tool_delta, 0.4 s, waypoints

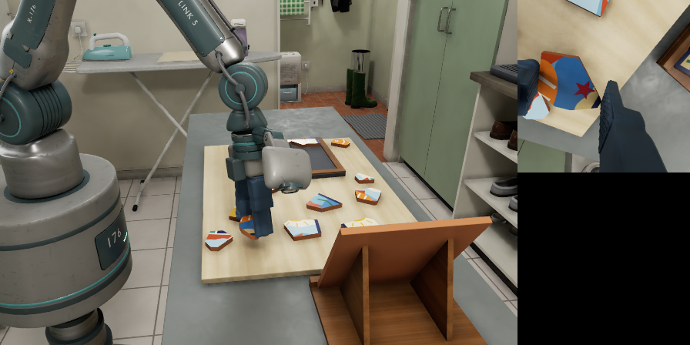R -4 421 640, 10 98 -18, 43 -21 -88, 65. Base. Camera 1355, -1 44 90, 100 2 0

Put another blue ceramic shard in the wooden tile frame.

R528446486500517416494 B500500500
